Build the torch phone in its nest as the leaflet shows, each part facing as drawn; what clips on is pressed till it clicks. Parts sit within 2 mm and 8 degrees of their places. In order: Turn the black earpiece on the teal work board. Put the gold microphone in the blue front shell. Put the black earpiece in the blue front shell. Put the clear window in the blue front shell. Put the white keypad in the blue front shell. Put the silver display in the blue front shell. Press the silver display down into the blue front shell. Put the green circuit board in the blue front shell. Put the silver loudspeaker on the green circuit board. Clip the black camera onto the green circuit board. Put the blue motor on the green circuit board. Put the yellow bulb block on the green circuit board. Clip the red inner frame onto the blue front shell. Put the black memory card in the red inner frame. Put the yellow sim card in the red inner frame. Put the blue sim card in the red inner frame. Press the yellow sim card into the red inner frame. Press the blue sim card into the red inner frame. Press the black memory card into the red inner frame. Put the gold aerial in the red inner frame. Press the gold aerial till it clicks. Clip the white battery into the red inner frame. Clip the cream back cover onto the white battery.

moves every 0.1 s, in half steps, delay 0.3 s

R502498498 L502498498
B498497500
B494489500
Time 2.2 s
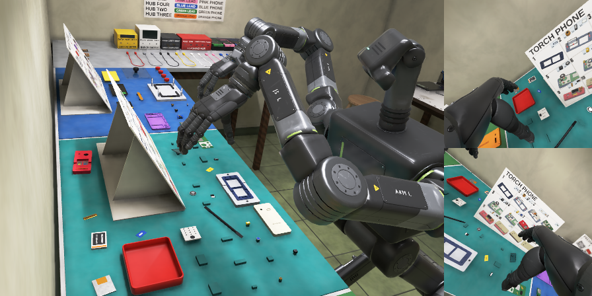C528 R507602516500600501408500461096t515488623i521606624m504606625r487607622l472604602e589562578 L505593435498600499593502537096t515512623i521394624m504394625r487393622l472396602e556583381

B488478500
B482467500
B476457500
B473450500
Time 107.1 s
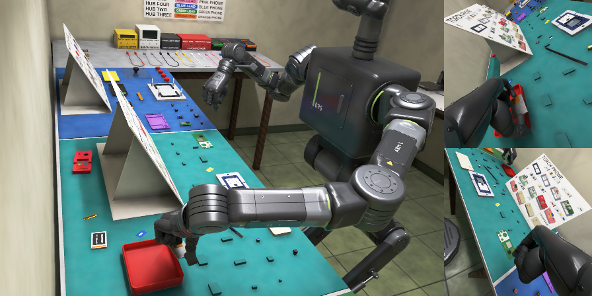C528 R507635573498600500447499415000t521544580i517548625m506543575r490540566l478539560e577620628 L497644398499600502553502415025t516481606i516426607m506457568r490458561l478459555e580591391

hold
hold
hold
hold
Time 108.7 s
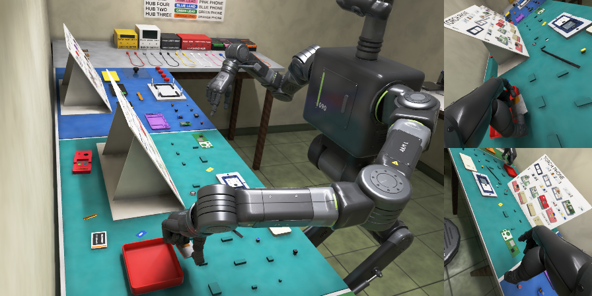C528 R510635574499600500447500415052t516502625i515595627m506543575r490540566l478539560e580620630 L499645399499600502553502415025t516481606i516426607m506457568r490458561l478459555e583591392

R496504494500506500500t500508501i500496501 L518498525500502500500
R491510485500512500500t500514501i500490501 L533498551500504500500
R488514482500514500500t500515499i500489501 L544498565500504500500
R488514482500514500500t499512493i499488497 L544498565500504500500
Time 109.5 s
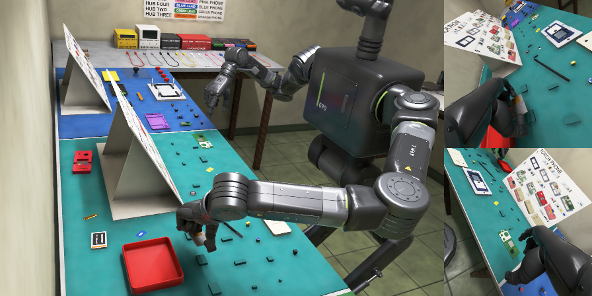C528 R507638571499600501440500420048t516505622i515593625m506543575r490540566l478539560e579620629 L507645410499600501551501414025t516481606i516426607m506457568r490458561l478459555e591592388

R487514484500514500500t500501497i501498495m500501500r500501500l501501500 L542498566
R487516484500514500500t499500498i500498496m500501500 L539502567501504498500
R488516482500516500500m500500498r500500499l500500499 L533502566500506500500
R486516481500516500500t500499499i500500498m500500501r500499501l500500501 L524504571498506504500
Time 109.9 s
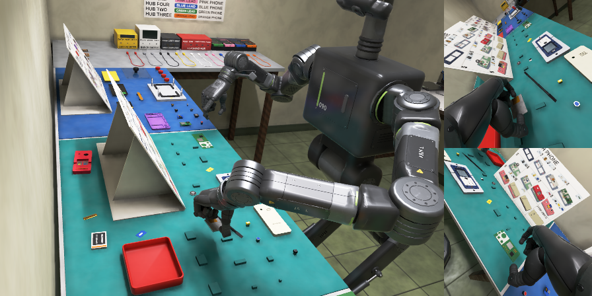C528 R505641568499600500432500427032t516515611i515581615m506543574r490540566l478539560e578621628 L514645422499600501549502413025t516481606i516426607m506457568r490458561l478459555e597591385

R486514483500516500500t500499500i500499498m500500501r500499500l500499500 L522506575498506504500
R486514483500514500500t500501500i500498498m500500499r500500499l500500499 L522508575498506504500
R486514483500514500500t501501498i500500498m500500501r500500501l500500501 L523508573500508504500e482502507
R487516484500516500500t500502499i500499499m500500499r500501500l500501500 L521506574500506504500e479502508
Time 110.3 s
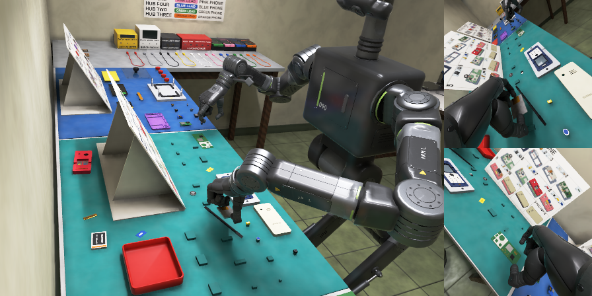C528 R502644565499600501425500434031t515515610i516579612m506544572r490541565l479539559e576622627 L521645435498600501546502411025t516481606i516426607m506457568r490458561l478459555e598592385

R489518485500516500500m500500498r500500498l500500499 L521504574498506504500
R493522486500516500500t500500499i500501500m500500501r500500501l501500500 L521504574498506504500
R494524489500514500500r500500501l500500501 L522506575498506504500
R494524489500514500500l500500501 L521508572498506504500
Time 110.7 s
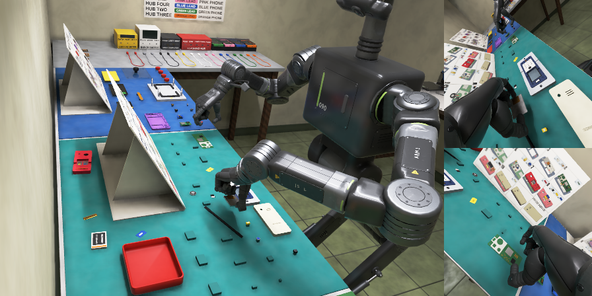C528 R498648562500600501417500444029t516516608i516577608m506544574r490540566l479539559e573624626 L526647452495600500541502409025t516481606i516426607m506457568r490458561l478459555e595593386

R493526491501516503500 L521522568
R493524491501514503500 L516532559
R497514492500510500500 L510526537
hold
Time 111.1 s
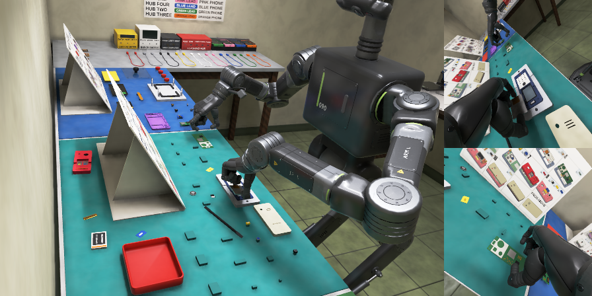C528 R497653560500600501412501452030t516516607i516578608m506544574r490540566l479539560e572627623 L530648467493600499537502407025t516481606i516426607m506457568r490458561l478459555e589596390

hold
hold
hold
hold
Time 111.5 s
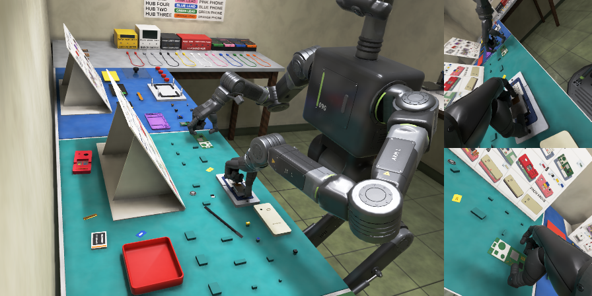C528 R496657559500600501409500459030t516516607i516578608m506544574r490540566l478539559e573629621 L532653475492600499537502407025t516481606i516426607m506457568r490458561l478459555e585600393

L499500497
R499500497
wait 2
L501498498
hold
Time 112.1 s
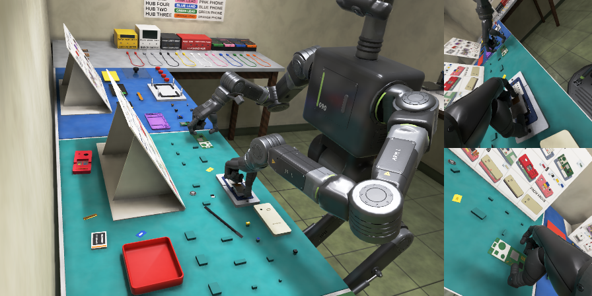C528 R496657559500600501409500459030t516516607i516578608m506544574r490540566l478539559e573630621 L532653475492600499537502407025t516481606i516426607m506457568r490458561l478459555e585600393

L502500496
L503502497500502500500
L503504497
L503504497
L502504496
hold
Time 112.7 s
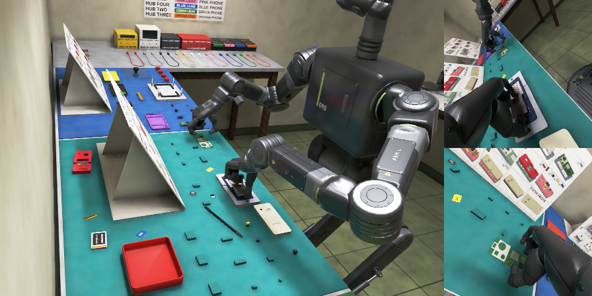C528 R496657559500600501409500459030t516516607i516578608m506544574r490540566l478539559e573630621 L532653475492600499536502407025t516481606i516426607m506457568r490458561l478459555e585600393

hold
hold
hold
hold
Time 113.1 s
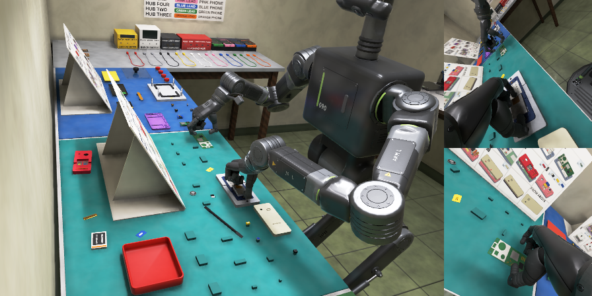C528 R496657559500600501409500459030t516516607i516578608m506544574r490540566l478539559e573630621 L532654475492600499536502407025t516481606i516426607m506457568r490458561l478459555e586600393

L500500500
L500502500
hold
hold
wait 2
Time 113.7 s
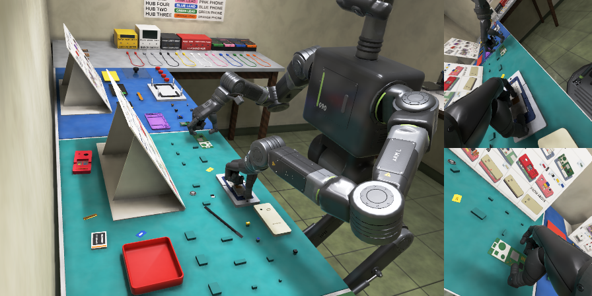C528 R496657559500600501409500459030t516516607i516578608m506544574r490540566l478539559e573630621 L532654475492600499536502407025t516481606i516426607m506457568r490458561l478459555e586600393

hold
L500500500
L503502499
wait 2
L500500500
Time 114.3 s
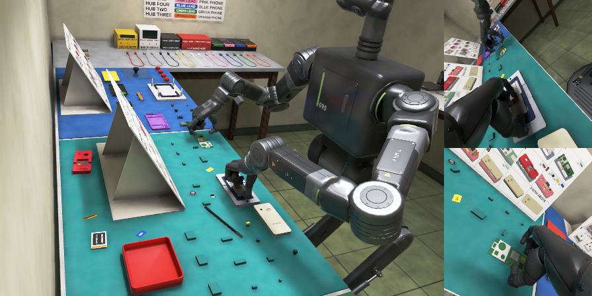C528 R496657559500600501409500459030t516516607i516578608m506544574r490540566l478539559e573630621 L532655475492600499536502407025t516481606i516426607m506457568r490458561l478459555e586601393

hold
R500498500
L501500498
hold
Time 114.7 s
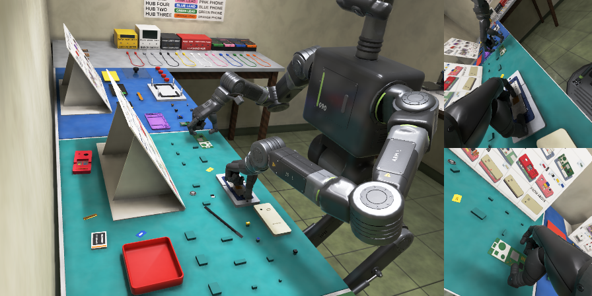C528 R496657559500600501409500459030t516516607i516578608m506544574r490540566l478539559e573630621 L532655475492600499536502407024t516481606i516426607m506457568r490458561l478459555e586601393

R501498498
hold
hold
hold
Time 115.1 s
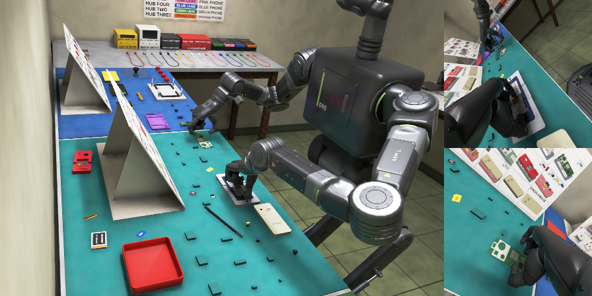C528 R496657559500600501409500459030t516516607i516578608m506544574r490540566l478539559e573630621 L532655475492600499536502407024t516481606i516426607m506457568r490458561l478459555e586601393

hold
hold
hold
hold
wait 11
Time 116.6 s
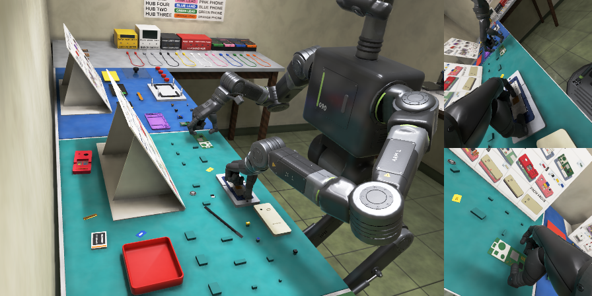C528 R496657559500600501409500459030t516516607i516578608m506544574r490540566l478539559e573629621 L532655475492600499536502407025t516481606i516426607m506457568r490458561l478459555e586601393

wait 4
Lt500499499i500502500
Lt500499500i500501500
Lt500501500i500499500
hold
Lt499502501i500498500
Li500497500m500500502r500500501l500500501
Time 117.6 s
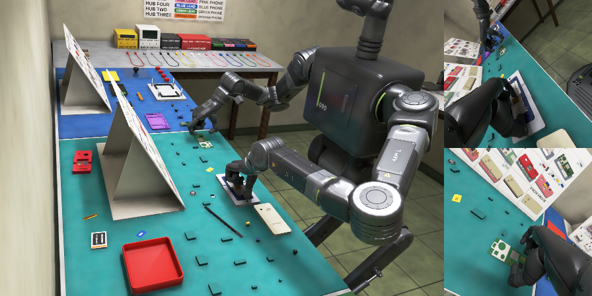C528 R496657559500600501409500459030t516516607i516578608m506544574r490540566l478539559e573630621 L532655475492600499536502407024t516481606i516426607m506457568r490458561l478459555e586601393

Lt500502500r500500502
Lt500502500
hold
Lt500501500l501501501
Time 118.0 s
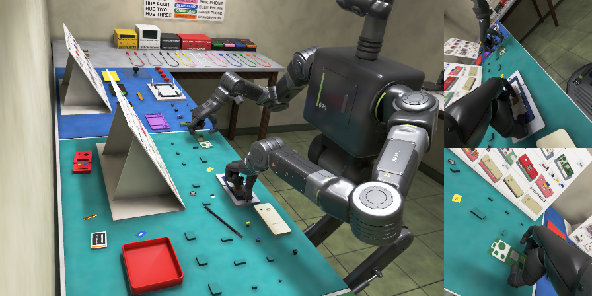C528 R496657559500600501409500459030t516516607i516578608m506544574r490540566l478539559e573630621 L532655475492600499536502407027t515482607i516424607m506457569r490459561l478459555e586601393

Lr500501500
hold
hold
L501496498
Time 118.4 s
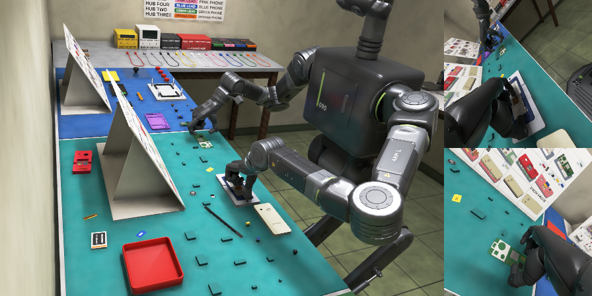C528 R496657559500600501409500459030t516516607i516578608m506544574r490540566l478539559e573630621 L532655475492600499536502407029t516484607i516422607m506457570r490459563l478460556e586601393

L501494498
L501484498m500500501r500500501
L501476498m500500503r500500502l500500501
L502462494l500500502
